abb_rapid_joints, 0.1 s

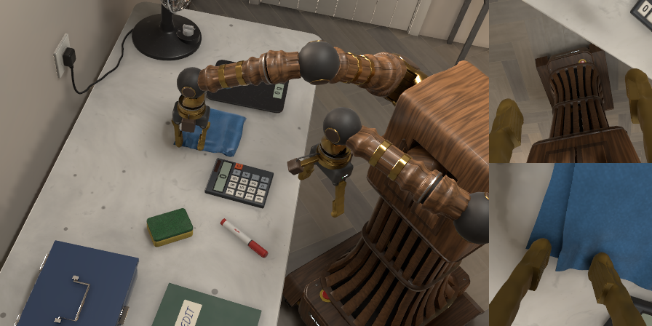R joints 124 0 -41 76 39 -62 86, 518 -442 760, -1 0 -100, -74 67 0, 39. L joints 120 1 86 74 119 95 -106, 426 -62 920, 0 0 -100, 0 -100 0, 100. Torso joints 165. Camera 1096 444 1965, -42 -48 -77, -82 56 10
T_ROB_R: MoveAbsJ [124.0,-0.3,-41.3,75.8,38.7,-61.8,85.7], vmax, fine, tool0;
T_ROB_R: g_MoveTo 39.5;
T_ROB_L: MoveAbsJ [120.3,0.9,86.3,74.4,119.1,95.0,-106.2], vmax, fine, tool0;
T_ROB_L: g_MoveTo 100.0;
Set_torso [165.5];

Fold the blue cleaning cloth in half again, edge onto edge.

T_ROB_R: MoveAbsJ [124.3,-0.6,-41.3,76.5,38.9,-61.2,85.5], vmax, fine, tool0;
T_ROB_R: g_MoveTo 29.5;
